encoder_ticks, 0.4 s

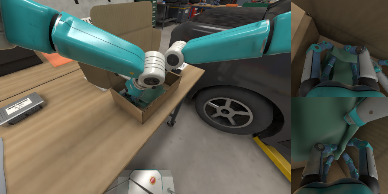R joints 60 18 -83 58 63 -30 32, 563 -15 824, 39 43 -82, 76 35 55, 24, tips 0 -17 121, 32 0 124, 0 20 123, -31 0 123. L joints 67 6 -97 67 -135 86 117, 466 68 829, 41 41 -82, 76 35 55, 32, tips 0 23 123, 32 0 124, 0 -22 123, -56 0 128. Torso joints 554. Base. Head 0 48. Camera 153 0 1147, 67 0 -74, 0 -100 0
2730,2252,1109,2706,2764,1703,2409,24,0,-17,121,32,0,124,0,20,123,-31,0,123,2814,2111,949,2813,510,3026,3380,32,0,23,123,32,0,124,0,-22,123,-56,0,128,554,0,0,2048,2047,2594

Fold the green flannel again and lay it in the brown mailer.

2754,2304,1116,2805,2748,1631,2462,33,0,-23,123,33,0,124,0,23,123,-32,0,124,2832,2118,979,2829,562,3066,3353,33,0,23,124,32,0,124,0,-23,123,-50,0,129,554,0,0,2048,2047,2594
